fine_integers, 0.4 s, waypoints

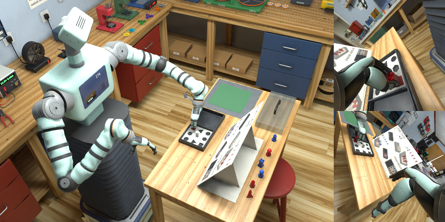R 381 -101 204, 0 0 -100, 87 50 0, 81, tips 13 -10 103, 18 89 104, 3 90 105. L 446 285 42, -2 0 -100, -29 96 0, 7, tips 12 -26 105, 18 -50 106, 4 -43 105. Base. Camera 975 -812 1320, -39 61 -69, 87 49 -6
38126,-10111,20357,15712,27151,17,8060,1270,-1047,10326,1779,8914,10422,341,8973,10524,44584,28540,4164,4644,-30908,-4,738,1238,-2641,10480,1795,-5007,10568,361,-4269,10461,0,0,0

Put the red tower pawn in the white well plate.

38133,-10091,20354,15711,27151,14,8060,1258,-1031,10331,1785,8896,10429,337,8961,10529,44592,28540,4165,4642,-30907,-7,924,1245,-2538,10480,1795,-5106,10567,361,-4369,10461,0,0,0
